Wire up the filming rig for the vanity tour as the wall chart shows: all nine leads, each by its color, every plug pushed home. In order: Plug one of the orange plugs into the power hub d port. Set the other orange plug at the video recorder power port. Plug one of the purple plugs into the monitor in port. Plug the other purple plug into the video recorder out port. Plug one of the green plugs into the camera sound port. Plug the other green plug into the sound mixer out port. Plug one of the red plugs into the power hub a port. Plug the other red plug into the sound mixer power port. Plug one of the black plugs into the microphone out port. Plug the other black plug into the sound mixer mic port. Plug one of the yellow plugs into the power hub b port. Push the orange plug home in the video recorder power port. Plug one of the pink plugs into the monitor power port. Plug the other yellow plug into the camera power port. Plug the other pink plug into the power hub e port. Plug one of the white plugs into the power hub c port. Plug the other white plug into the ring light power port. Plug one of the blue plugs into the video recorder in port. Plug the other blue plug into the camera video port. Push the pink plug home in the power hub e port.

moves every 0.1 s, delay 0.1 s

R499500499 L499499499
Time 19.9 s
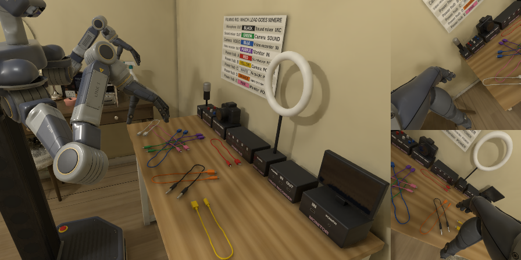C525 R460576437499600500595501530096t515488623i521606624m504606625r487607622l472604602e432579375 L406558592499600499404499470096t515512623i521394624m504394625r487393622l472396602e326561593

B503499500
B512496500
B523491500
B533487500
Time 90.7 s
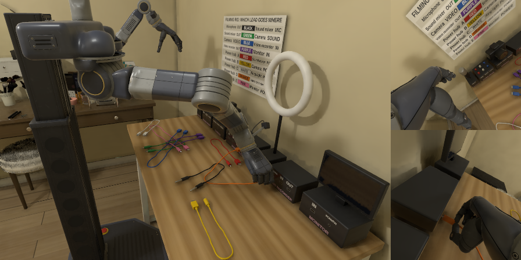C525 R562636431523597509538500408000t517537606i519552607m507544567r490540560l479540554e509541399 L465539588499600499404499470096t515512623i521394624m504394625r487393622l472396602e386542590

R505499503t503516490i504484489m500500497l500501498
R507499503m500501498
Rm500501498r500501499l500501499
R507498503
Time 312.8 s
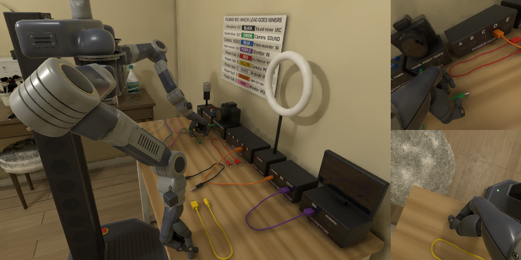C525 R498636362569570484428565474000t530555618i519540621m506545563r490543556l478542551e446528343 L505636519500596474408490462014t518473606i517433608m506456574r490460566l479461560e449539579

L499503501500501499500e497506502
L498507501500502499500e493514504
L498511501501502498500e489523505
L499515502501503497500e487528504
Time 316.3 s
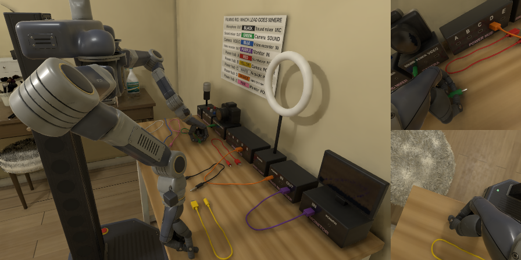C525 R498636362569570484428565474000t530555618i519540621m506545563r490543556l478542551e446528343 L505642520502597475406494468001t517466606i518444608m507455563r490458557l478458552e442551582

L500489500
L499487500
L498487501500498500500
L497489502500495500500t501489495r499499499
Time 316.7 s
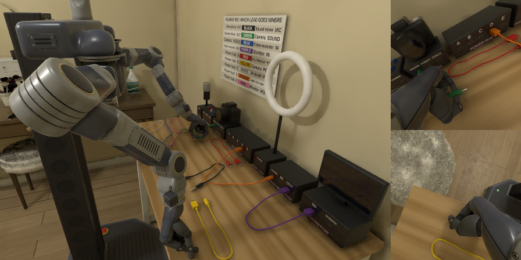C525 R498636362569570484428565474000t530555618i519540621m506545563r490543556l478542551e446528343 L505637519503597475406494467001t518465606i519444608m507455563r490458557l478458551e442547583

L498490503500493499500e496503502
L498490504500493499500
L497491505500492500500
L498492506501491500500
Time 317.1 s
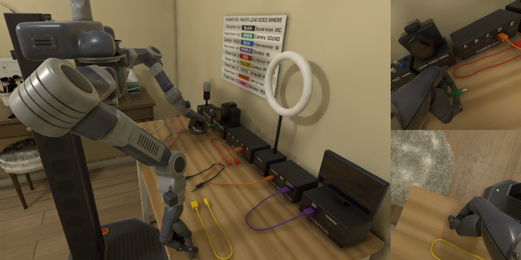C525 R498636362569570484428565474000t530555618i519540621m506545563r490543556l478542551e446528343 L504632521506597476410495456001t517465606i519444608m507455563r489457556l478458551e441547584

L497493506501490499500
L496494506500490499500
L496494508500489500500
L496495510500487500500
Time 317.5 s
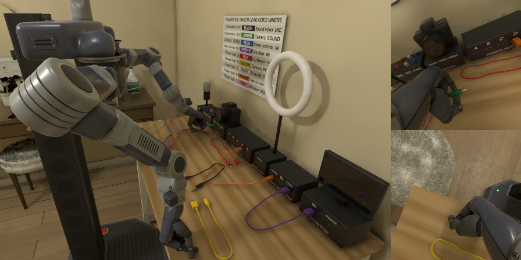C525 R498636362569570484428565474000t530555618i519540621m506545563r490543556l478542551e446528343 L504630524511597478419495442001t517465606i519444608m507455563r489457556l478458551e440549584

L495495511500486499500
L494495512501486499500
L493495514501485499500
L493495516501483499500
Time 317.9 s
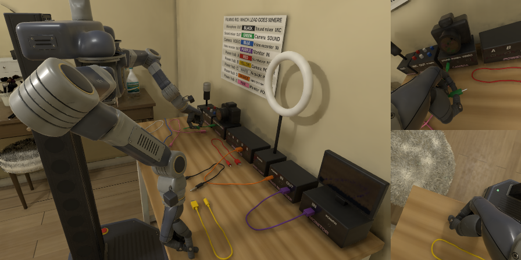C525 R498636362569570484428565474000t530555618i519540621m506545563r490543556l478542551e446528343 L502627530517597481433497425001t517465606i519444608m507455563r489457556l478458551e439551584

L493496517500483499500
L493497518500483499500
L493498519501482500500e496510499
L493498520501481500500
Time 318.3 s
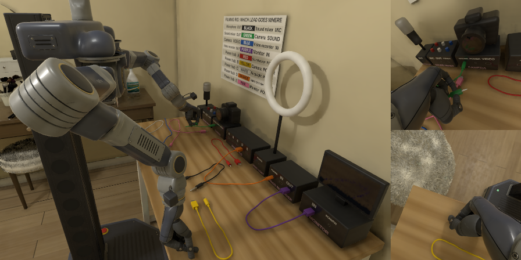C525 R498636362569570484428565474000t530555618i519540621m506545563r490543556l478542551e446528343 L500626538522597487456498410001t517465606i519444608m507455563r489457556l478458551e437554584

L493499520500481499500
L493500520500482499500
L493502521500483500500e502496500
L492503523501483500500
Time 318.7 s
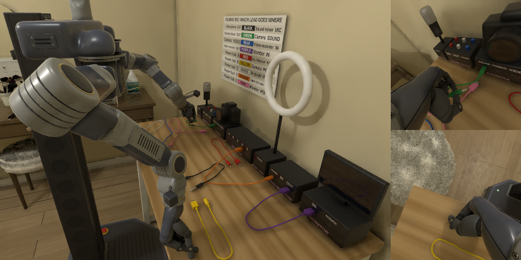C525 R498636362569570484428565474000t530555618i519540621m506545563r490543556l478542551e446528343 L497626548525596493482498402001t517465606i519444608m507455563r489457556l478458551e435556584

L493503522501483500500
L494504521500484500500e500500500
L495506520500485500500e504493500
L496505518500486501500
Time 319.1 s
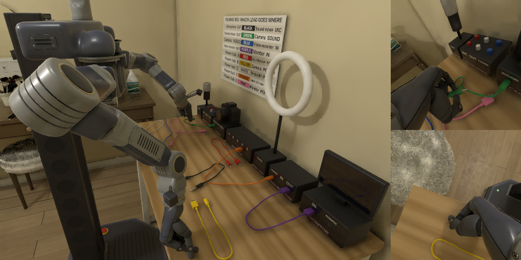C525 R498636362569570484428565474000t530555618i519540621m506545563r490543556l478542551e446528343 L495629558526596501507499400001t517465606i519444608m507455563r489457556l478458551e435555585

L497505515500487500500
L497505513499488500500
L498505512499489500500
L500506511499490500500
